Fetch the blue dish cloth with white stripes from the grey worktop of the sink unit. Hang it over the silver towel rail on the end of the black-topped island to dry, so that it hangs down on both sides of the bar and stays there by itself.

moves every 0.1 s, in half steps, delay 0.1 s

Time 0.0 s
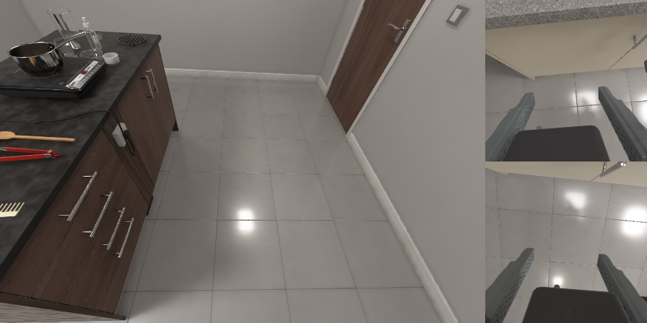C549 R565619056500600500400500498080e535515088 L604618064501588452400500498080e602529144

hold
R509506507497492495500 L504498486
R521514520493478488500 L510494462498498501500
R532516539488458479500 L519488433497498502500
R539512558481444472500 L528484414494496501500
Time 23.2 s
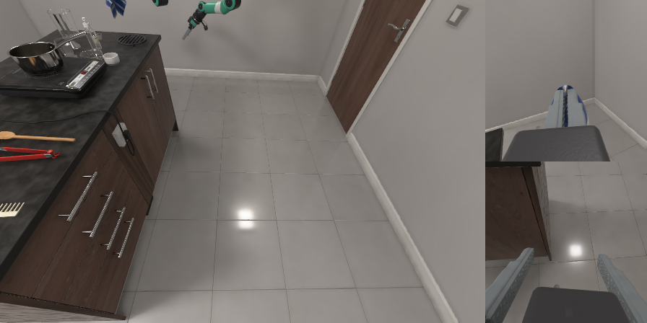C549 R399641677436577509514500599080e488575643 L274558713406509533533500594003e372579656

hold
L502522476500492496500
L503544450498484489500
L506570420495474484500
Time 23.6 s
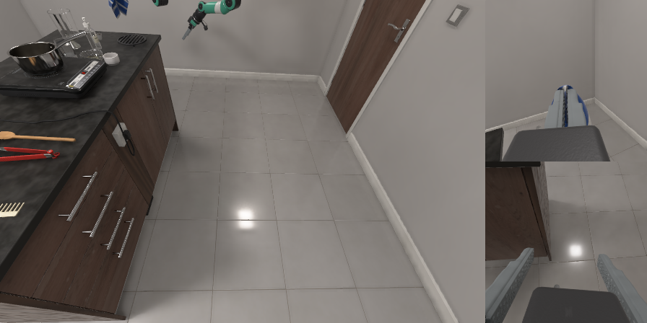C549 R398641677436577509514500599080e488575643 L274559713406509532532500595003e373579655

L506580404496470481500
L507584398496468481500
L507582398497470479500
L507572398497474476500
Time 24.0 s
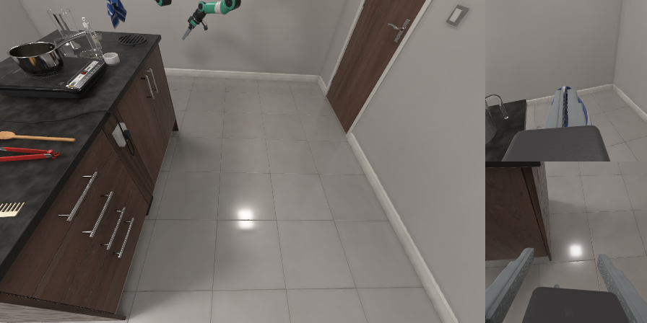C549 R399641677436577509514500599080e488575643 L275572697403520516516499599003e380577650

L509560397497478472500
L510548394498482473500
L510540394497486476500
L510532394499490479500
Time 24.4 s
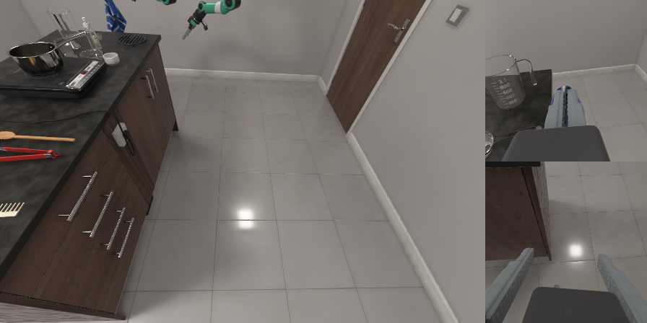C549 R399641677436577509514500599080e488575643 L277584678406535502502500600003e389575652

L509528397500494484500
L506546424501498486500
L505570458499500482500
L503586505499502479500
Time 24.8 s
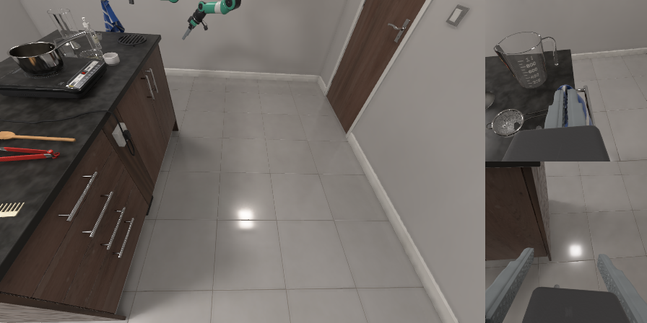C549 R399641677436577509514500599080e488575643 L278590661411546498498500600003e393574665

L503588540500502477500
L503586563504498479500
L504584570508492479500
L504588565519484482500
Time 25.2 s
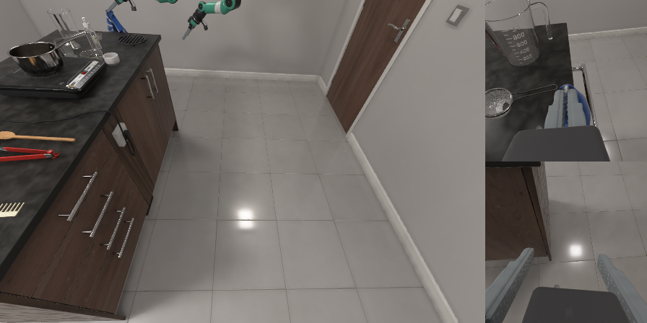C549 R399641677436577509514500599080e488575643 L279606665418557499498500600003e390575662

L503590561531476482500
L504590562542470484500
L506586569548468488500
L506576580548468488500
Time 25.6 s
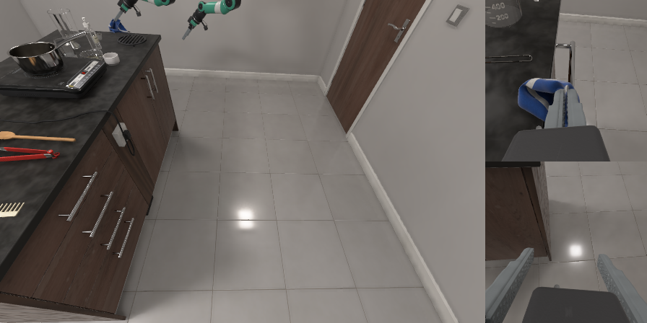C549 R399641677436577509514500599080e488575643 L279622676425566498484484598003e383577657

L508568588549470485500
L509566590547470481500
L509574583545470478500
L508584569542466473500
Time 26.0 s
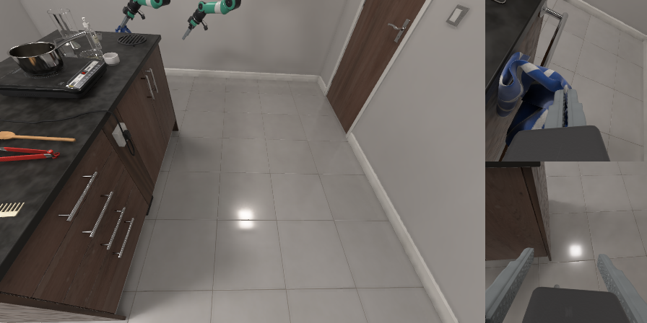C549 R399641677436577509514500599080e488575643 L280636691430571504464460584003e374579657

L509594555537462469500
L509598534530456464500
L510600517522454459500
L510594497516452456500
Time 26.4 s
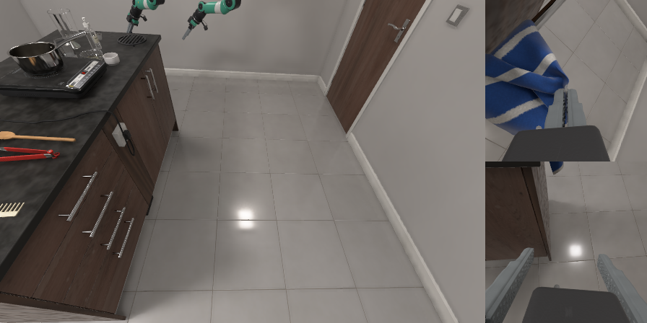C549 R399641677436577509514500599080e488575643 L282652702442581507439451562003e363580664

L509586481510450454500
L510578466509452455500
L510568457509456460500
L510552457510464471500
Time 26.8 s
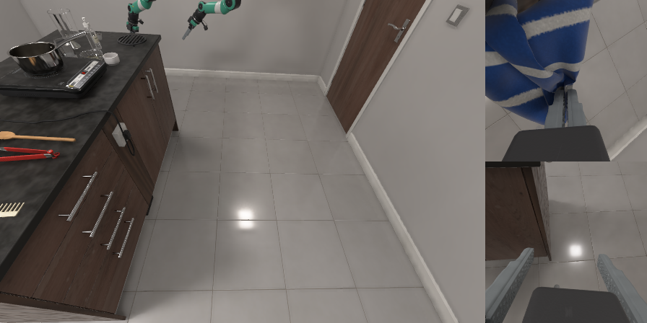C549 R399641677436577509514500599080e488575643 L283669700465594500412467535003e349578673

L507536465509474481500
L505520481506486490500
L502508492
hold
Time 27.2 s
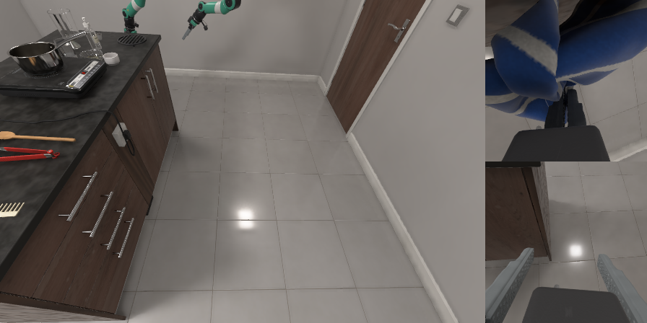C549 R399641677436577509514500599080e488575643 L285676693479598500404480517003e338574675

hold
hold
L500500500500500500540
L500500500500500500540
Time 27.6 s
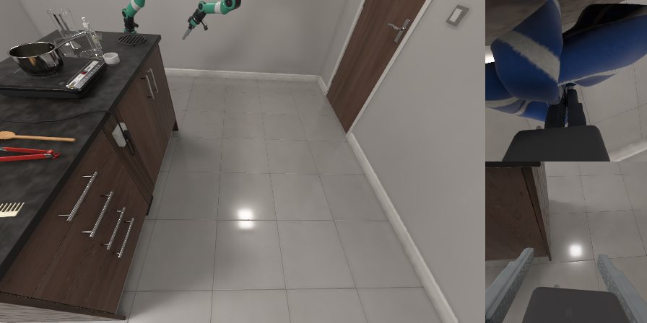C549 R399641677436577509514500599080e488575643 L285676693480598500403480516003e338574675

L500500500500500500540
L500500500500500500540
L500500500500500500540
L500500500500500500540
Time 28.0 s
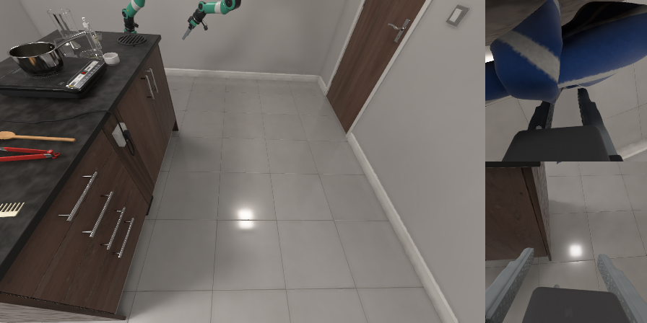C549 R399641677436577509514500599080e488575643 L285676693480598500403480516035e338574675

L500500500500500500530
hold
hold
hold
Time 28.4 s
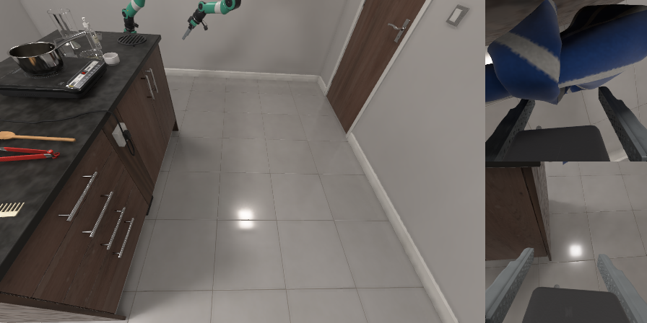C549 R399641677436577509514500599080e488575643 L285677693480598500403480516080e338574675

L500498504
L502488520502500503500
L505474536505502509500
L511456554512502516500
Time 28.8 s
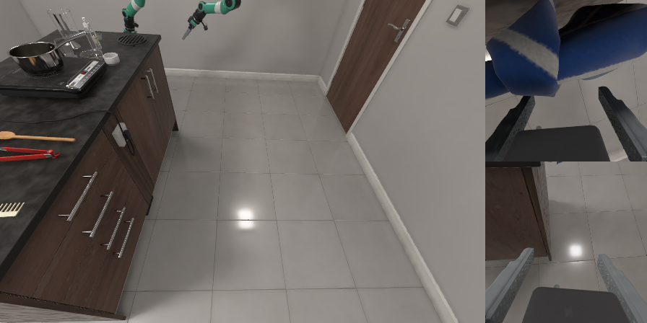C549 R398641677436577509514500599080e488575643 L285676694479598501404479516080e339575675

L515442565518504522500
L517430571522504526500
L516426570523506528500
L512432560523504523500
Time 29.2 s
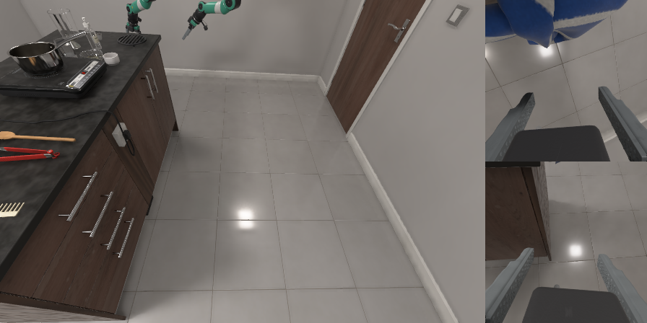C549 R399641677436577509514500599080e488575643 L287666705467594510407466516080e352579671

L510444548518504519500
L506464529513502513500
L504484514
hold
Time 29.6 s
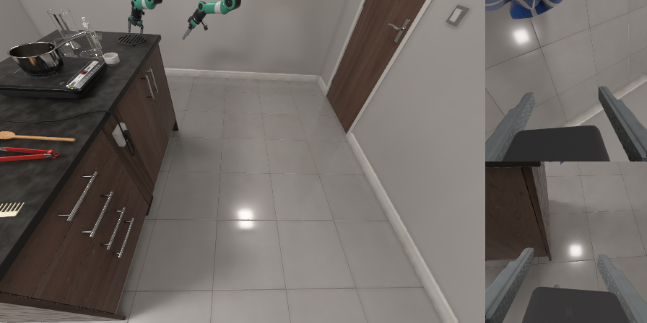C549 R399641677436577509514500599080e488575643 L289656714456587521413453513080e361580666

hold
hold
hold
hold
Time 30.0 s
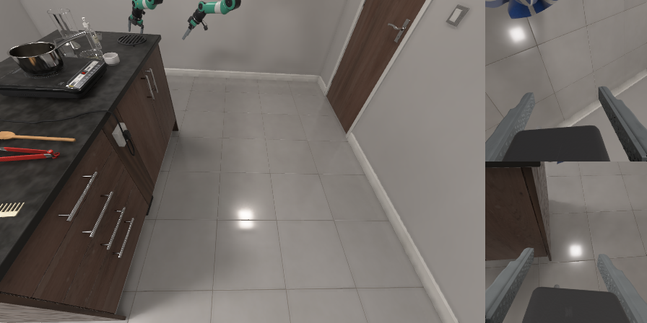C549 R399641677436577509514500599080e488575643 L289655714455587522413452513080e361580666

hold
hold
hold
hold
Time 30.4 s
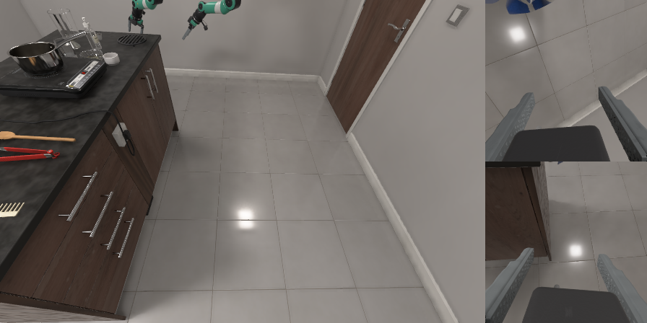C549 R399641677436577509514500599080e488575643 L289655714455587522413452513080e361580666

hold
hold
hold
hold
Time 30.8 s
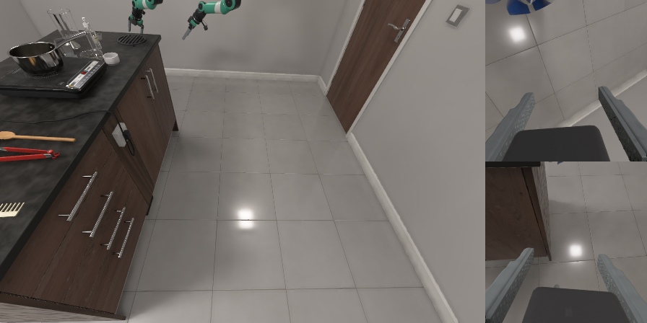C549 R399641677436577509514500599080e488575643 L289655714455587522413452513080e361580666

hold
hold
hold
hold
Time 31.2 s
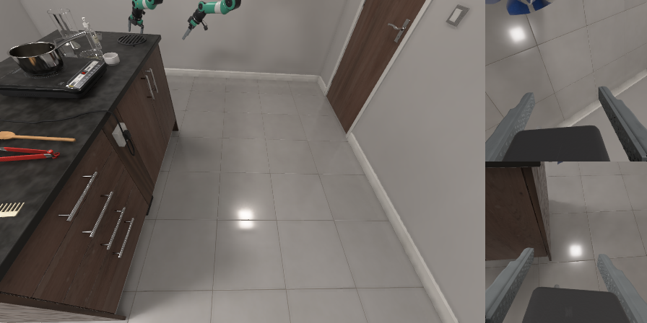C549 R399641677436577509514500599080e488575643 L289655714455587522413452513080e361580666

done
